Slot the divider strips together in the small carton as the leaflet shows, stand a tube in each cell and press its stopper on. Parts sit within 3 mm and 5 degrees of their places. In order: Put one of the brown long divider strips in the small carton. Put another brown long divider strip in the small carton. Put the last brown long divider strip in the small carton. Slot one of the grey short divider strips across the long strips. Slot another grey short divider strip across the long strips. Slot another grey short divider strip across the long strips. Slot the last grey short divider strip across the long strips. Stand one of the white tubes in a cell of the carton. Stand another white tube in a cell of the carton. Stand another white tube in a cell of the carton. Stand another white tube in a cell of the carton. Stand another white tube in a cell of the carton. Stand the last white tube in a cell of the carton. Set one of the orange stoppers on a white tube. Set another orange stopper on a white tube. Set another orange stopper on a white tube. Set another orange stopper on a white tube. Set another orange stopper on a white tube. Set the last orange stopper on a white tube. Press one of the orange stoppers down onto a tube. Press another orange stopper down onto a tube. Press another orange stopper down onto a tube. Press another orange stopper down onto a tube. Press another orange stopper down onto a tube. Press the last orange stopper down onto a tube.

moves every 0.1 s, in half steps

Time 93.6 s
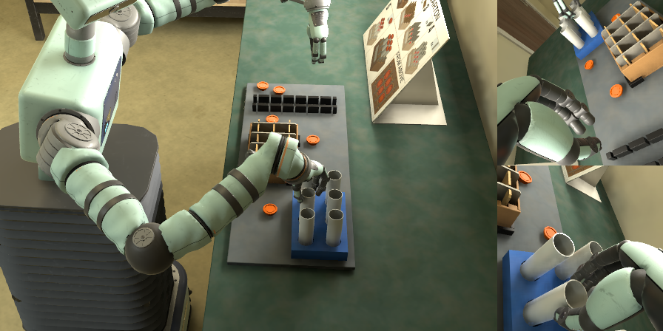C543 R519756503500600500575500566028t514521605i518563606m503562606e444732446 L529743610500600500479500598012t512473604i520448605m505448605e467722666

Ri500496500m500495500
Rt500502500i500495500m500495500
Rt500503499m500496499
Rt500505499m500494499
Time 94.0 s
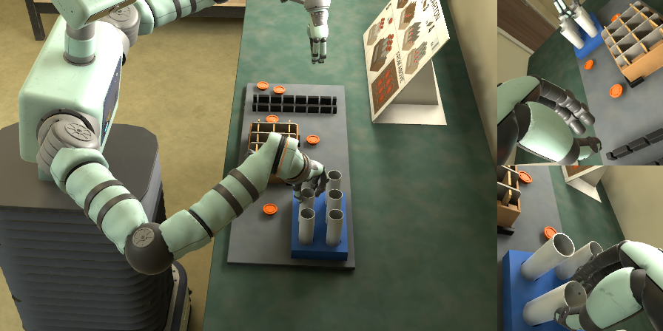C543 R519756503500600500575500566025t514521605i518560606m503557606e444732446 L529743610500600500479500598012t512473604i520448605m505448605e467722666

Rm501493498
Rt500508499m501493498
Rt500509499
Rt499510498
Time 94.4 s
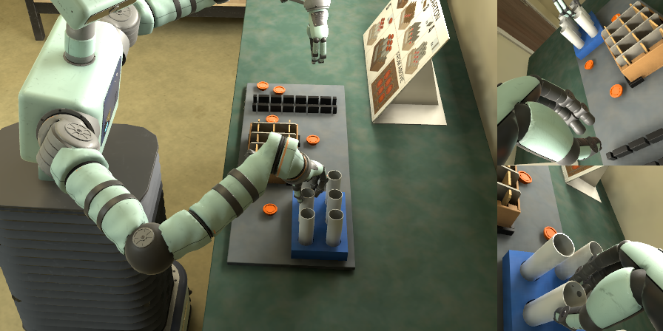C543 R519756503500600500575500566024t514521605i518559606m504556606e444732446 L529743610500600500479500598012t512473604i520448605m505448605e467722666

R498494499
R498482499
R497466501
R497452501
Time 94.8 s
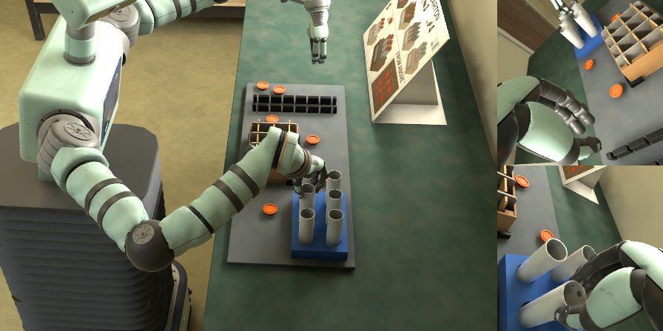C543 R519751503500600500575500566024t514521605i518560606m504556606e445730446 L529743610500600500479500598012t512473604i520448605m505448605e467722666

R495442502
R481438516
R463438535
R443450553
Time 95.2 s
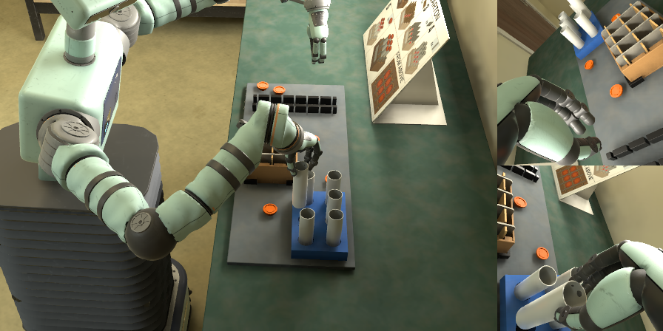C543 R515740507500600499575500566024t514521605i518560606m504556606e446723447 L529743610500600500479500598012t512473604i520448605m505448605e467722666

R429464567e503480503
R430470580e516480515
R442472589501498503500e531480529
R459474598
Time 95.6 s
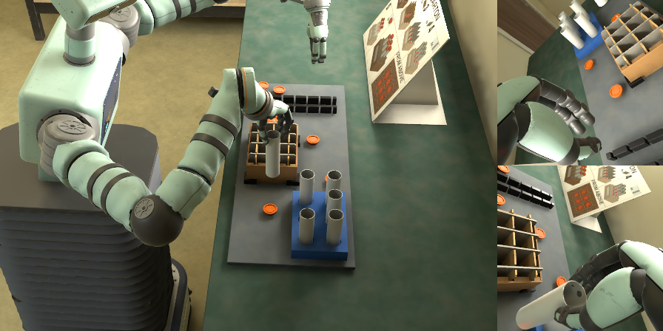C543 R501733524500600499575500566024t514521605i518560606m504556606e448717450 L529743610500600500479500598012t512473604i520448605m505448605e467722666

R473476601
R481486602
R487500594
R492516559
